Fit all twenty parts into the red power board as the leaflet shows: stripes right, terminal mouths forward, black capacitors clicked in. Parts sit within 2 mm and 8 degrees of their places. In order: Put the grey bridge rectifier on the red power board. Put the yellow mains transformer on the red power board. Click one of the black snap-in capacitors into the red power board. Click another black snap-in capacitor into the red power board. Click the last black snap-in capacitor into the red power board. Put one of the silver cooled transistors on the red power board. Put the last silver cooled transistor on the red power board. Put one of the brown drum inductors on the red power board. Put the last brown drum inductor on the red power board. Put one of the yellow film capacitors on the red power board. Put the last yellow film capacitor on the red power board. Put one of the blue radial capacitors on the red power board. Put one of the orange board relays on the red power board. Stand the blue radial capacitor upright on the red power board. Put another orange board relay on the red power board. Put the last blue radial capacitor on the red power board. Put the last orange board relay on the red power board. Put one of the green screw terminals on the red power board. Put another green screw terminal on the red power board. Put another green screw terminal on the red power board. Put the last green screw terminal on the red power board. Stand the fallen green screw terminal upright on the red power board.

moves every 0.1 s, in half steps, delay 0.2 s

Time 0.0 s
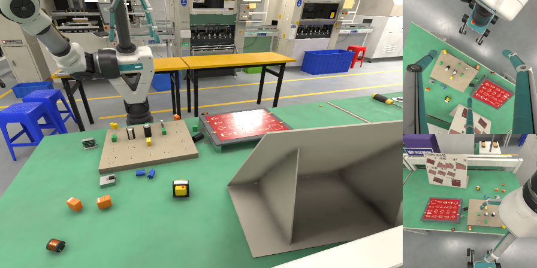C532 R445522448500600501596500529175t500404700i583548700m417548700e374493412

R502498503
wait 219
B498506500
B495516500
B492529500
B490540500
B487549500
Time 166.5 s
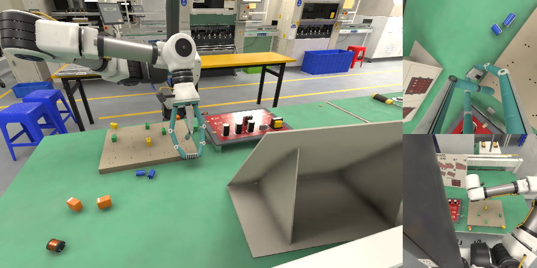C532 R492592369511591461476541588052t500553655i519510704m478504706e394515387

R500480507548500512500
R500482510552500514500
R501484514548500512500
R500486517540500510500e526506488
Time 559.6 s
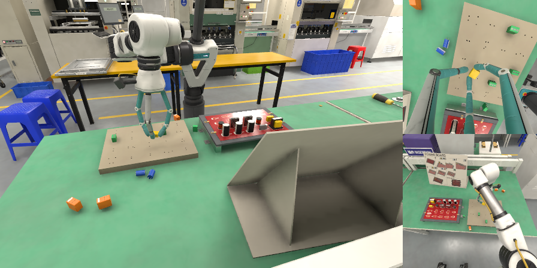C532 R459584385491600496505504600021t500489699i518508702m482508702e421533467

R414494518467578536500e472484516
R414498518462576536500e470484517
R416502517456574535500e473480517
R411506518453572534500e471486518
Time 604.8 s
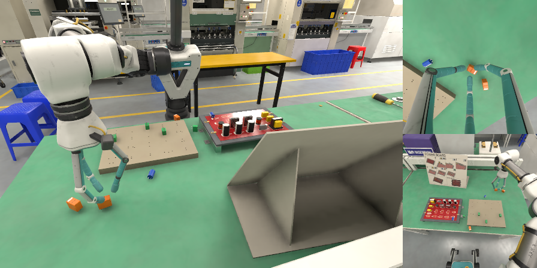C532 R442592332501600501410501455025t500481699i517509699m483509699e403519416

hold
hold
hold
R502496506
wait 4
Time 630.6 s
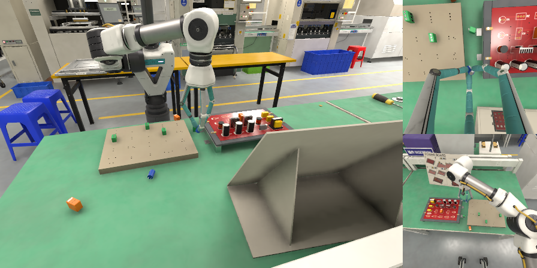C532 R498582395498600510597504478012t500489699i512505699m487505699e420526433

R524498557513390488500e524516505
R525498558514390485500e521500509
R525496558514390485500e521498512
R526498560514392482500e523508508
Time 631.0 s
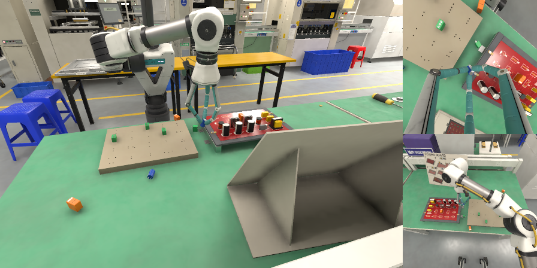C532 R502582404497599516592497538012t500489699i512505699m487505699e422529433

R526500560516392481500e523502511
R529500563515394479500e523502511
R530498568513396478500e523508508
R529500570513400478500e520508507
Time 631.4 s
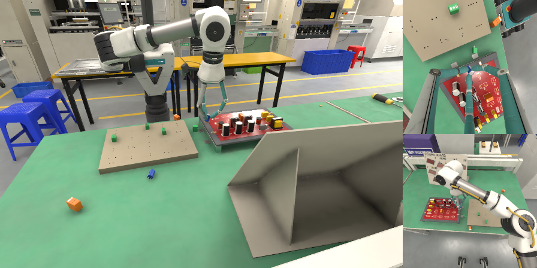C532 R506582414495598521554484583012t500489699i512505699m487505699e425528434

R527504567513408478500e522506506
R526506563513422481500e518508507
R523506558510436483500e520512503
R516516543506456488500e512518499
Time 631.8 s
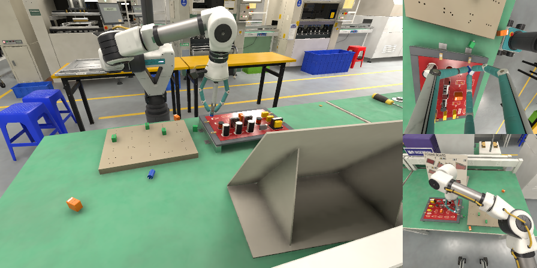C532 R510582425494596526500474597012t500489699i512505699m487505699e428528435

R510522527504474492500
hold
R503508508
hold
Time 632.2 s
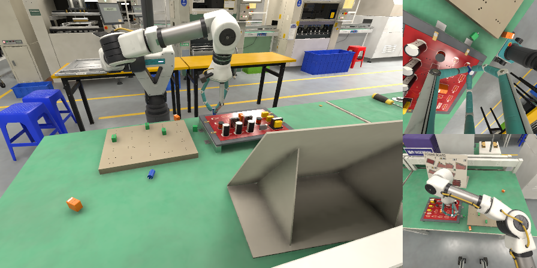C532 R513585431494596528475471593012t500489699i512505699m487505699e429530436

hold
hold
R504508495515498507500
R506514488528496512500
R506516488528496512500
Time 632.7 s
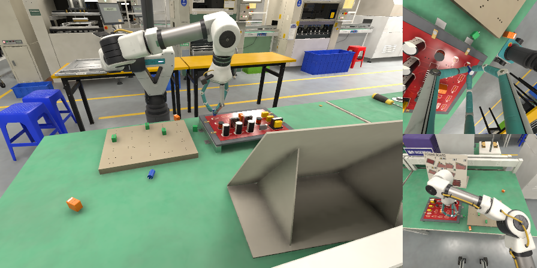C532 R513586432494596528474471592012t500489699i512505699m487505699e429530435

R502510496519498509500
R498504501
R498502504
R500504503
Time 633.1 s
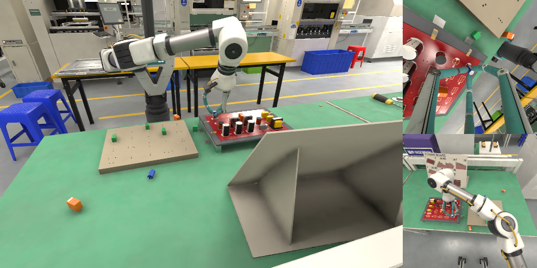C532 R513588430488591541475458587012t500489699i512505699m487505699e438535439

R500504503
hold
hold
hold
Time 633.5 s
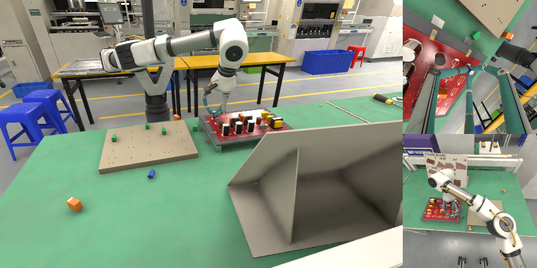C532 R513588430487590541475457587012t500489699i512505699m487505699e439535439

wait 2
R500502503
R500504503
R498506504
R498506504
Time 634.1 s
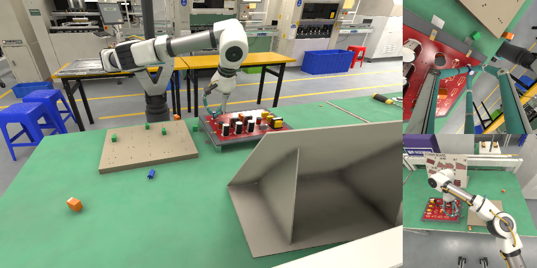C532 R513589430487590541475457587012t500489699i512505699m487505699e438536439

hold
hold
hold
hold
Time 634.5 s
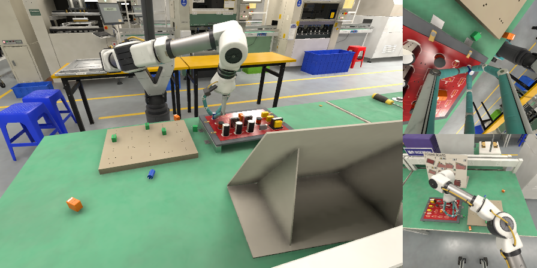C532 R513590431487590541475457587012t500489699i512505699m487505699e438536439

Rt500491500i509505500m493504500
Ri509505499m491505500
Rm491505499
Ri505504500m495503500
Ri501502501m500501500
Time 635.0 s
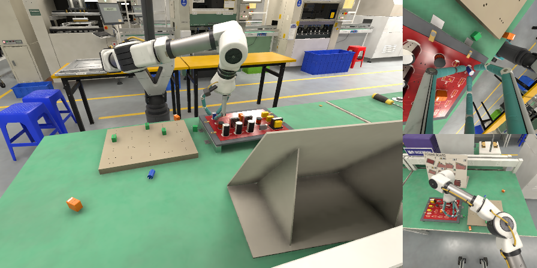C532 R513590431487590541475457587028t500481699i519509699m481509699e438536439

Ri499501501m502500501
hold
hold
Ri499500500
hold
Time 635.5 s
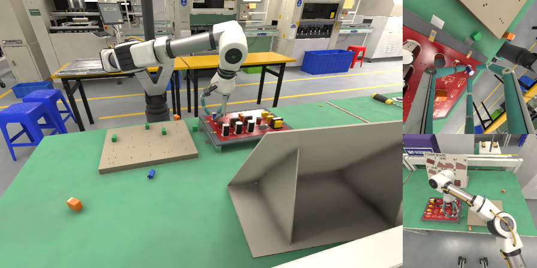C532 R513590431487590541475457587030t500480699i520511699m480511700e438536439

hold
R501480504t500493500i504502500m496503500
R496464505498504501500t500487500i509505500m491506500e504478509
R479456513495518506500t500486500i511506500m489507500e473456497
R455462520489536513500e433444480
R433472527485556521500e400440469
R420482533482572526500i501501500e386440469
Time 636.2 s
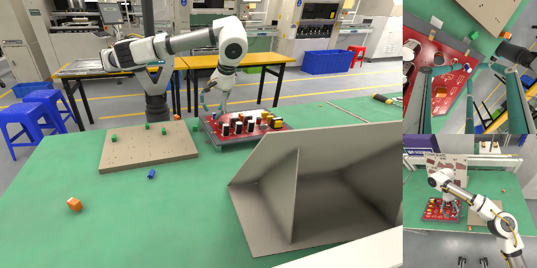C532 R512586431488590541478457588050t500468699i527515699m472516700e437533439

R418490537478584528500e386442477
R420494536478590528500e395440488
R424494536478594528500e403444496
R428496533480596527500e412450502
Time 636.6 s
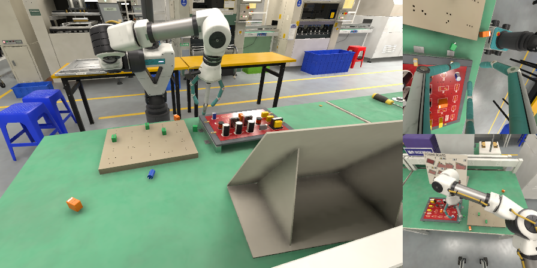C532 R501583435490593535515466593058t500465699i531518699m469518700e419522434

R429496532480596527500
R431496531481598524500e424442518
R432496530479600523500e428432530
R435496530480600520500e428430538
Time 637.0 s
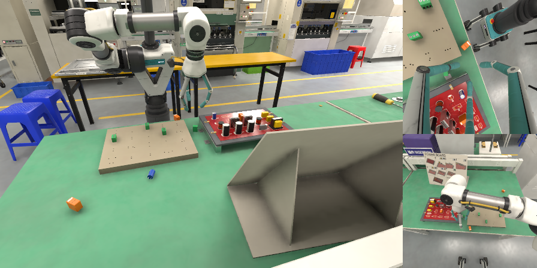C532 R489583439493596528564483575058t500465699i531518699m469518700e403513434

R434498531480600517500e429442535
R434498531482602516500e424468521
R432498530482602513500e421484513
R432500530483602510500e419498507
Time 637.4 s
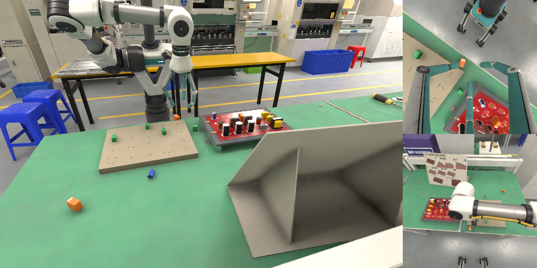C532 R478582443495598520595499530058t500465699i531518699m469518700e391501439

R431502531484600509500e415506505
R429502532483598507500e416512504
R428504530486592505500e418518503
R429506532488586504500e421526501
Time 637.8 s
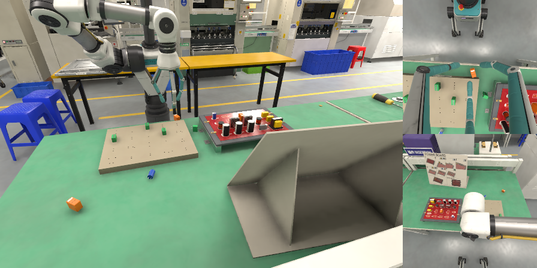C532 R467583446498599512597505474058t500465699i531518699m469518700e378499442

R436510527490572503500e429520505
R444512526491560501500e440514509
R457514519493544500500e456512507
R470516517496532501500e466516500
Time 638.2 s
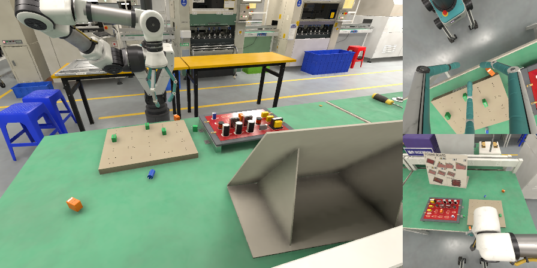C532 R456584450500600505573503432058t500465699i531518699m469518700e365501442

hold
hold
R500500503
hold
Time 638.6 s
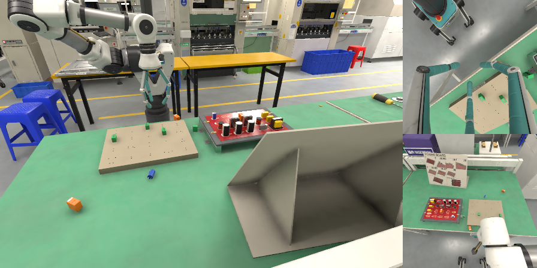C532 R450587452501600501557501418058t500465699i531518699m469518700e359502443

hold
hold
hold
R503498500
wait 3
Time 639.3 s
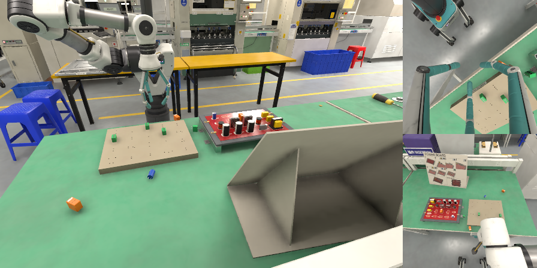C532 R449587452500600501556501417058t500465699i531518699m469518700e359503443

hold
B503503500
B510512500
R504500502 B520525500
B527535500
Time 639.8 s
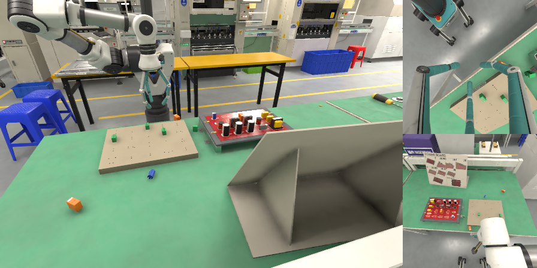C532 R450587452501600501556501417058t500465699i531518699m469518700e360503443

B530538500
B527534500
B519523500
B508509500
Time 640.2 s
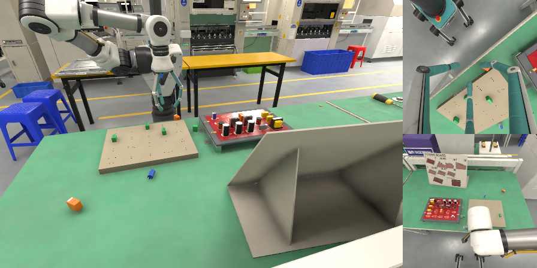C532 R466587446500600501556501417058t500465699i531518699m469518700e377502437

hold
hold
hold
hold
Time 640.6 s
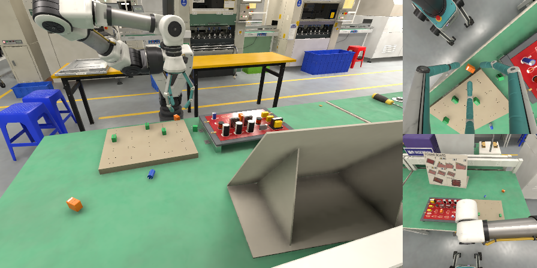C532 R474587444500600501556501417058t500465699i531518699m469518700e382503434

hold
hold
hold
hold
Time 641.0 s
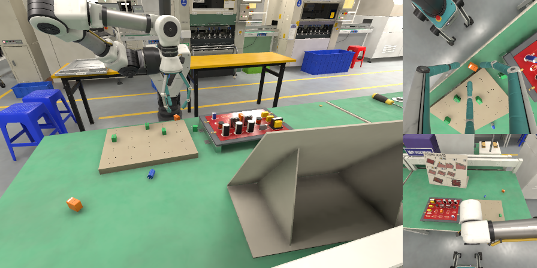C532 R472587443501600501556501417058t500465699i531518699m469518700e382503434

hold
R500508500
R502518499
R500524497
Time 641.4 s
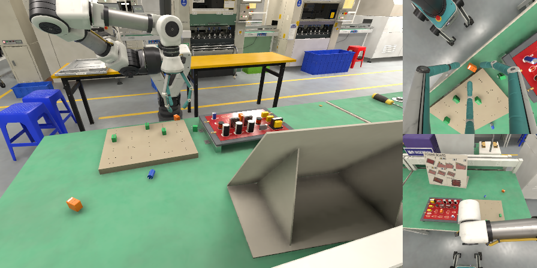C532 R473587443500600501556501417058t500465699i531518699m469518700e382503434

R500524497
hold
hold
hold
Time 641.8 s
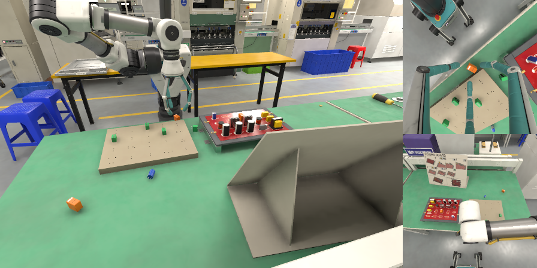C532 R472590443500600502556501417058t500465699i531518699m469518700e382504433

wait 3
R502498503
hold
hold
R504512505497500500500t500505500i495497500m505497500
R502522506t500511500i490494500m510494500
R502528506t500512500i490494500m511494500
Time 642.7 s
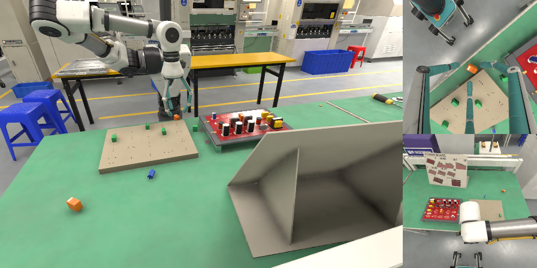C532 R472591443500600501556501417058t500465699i531518699m469518700e383505433

R501524504t500512500i490494500m511494500
R501518504t500512500i490494500m511494500
R501510504t500503500i498499500m502499499
R502506503t500505499i493496498m507496498
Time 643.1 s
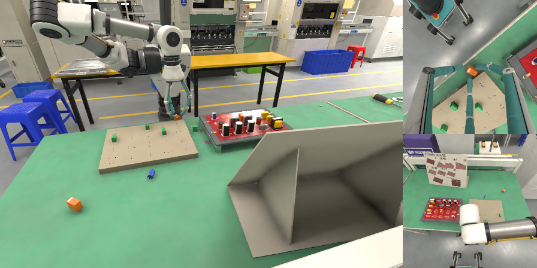C532 R473595443501600500556500417032t500478699i520511699m480511700e383506432

Rt500502500i498499500m503498500
R501500502t500504500i496498500
Rt500499500i499500500m501500500
R500494503t500504498i492496497m508496497
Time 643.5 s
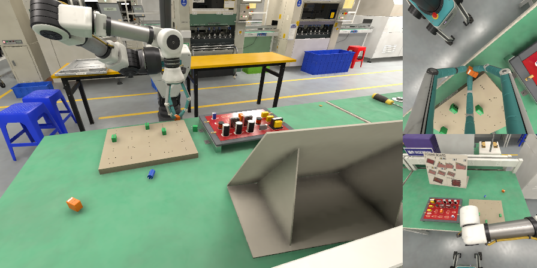C532 R473597443501600500556500417017t500486699i513507699m487507699e384507431

R501490502t500509496i486493494m514493494
R501474502t500511496i484491493m516492493
R504454502e493482515
R508428501498490501500
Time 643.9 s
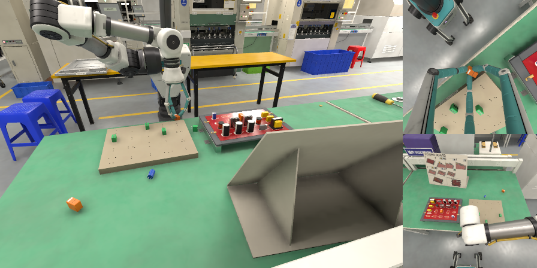C532 R472597443501600500556500417014t500488698i512506699m488506699e383507431

R520412500498476501500i484493494
R545412497500454500500
R570426494501434502500m515493494
R587446491501420502500e580504474
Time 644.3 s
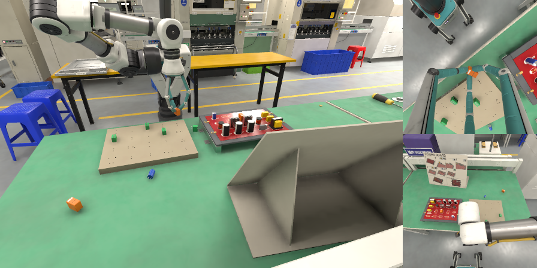C532 R474588443501600500560499420012t500489697i512506698m488506698e383503434

R596464489500412500500e592512470
R598476488500406500500e591522468
R597484486500402500500e591534465
R594490486500402500500e591538468
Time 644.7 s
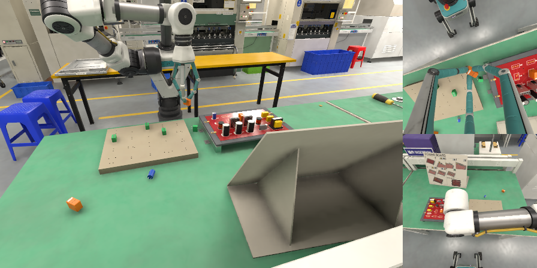C532 R486578441500600501587500450012t500489697i512506698m488505698e395502431

R591492485499400498500e589540472
R591494488499400498500e588544475
R589498487499398498500e586542479
R589498487497398500500
